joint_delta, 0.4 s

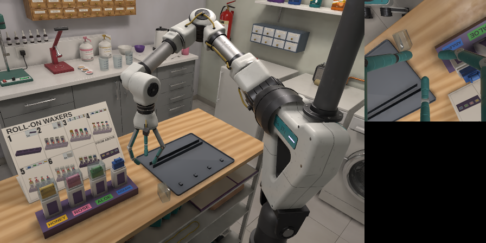R joints -39 123 26 118 -74 63 -109, 402 -279 193, 0 0 -100, 87 -48 0, 51, tips 0 -32 199, 28 16 199, -28 16 200. Torso joints 443. Base. Camera 395 517 811, -13 -86 -49, -99 11 6

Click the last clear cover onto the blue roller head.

R509455473572434495392501t500500500i499500500m500500500 B500500500
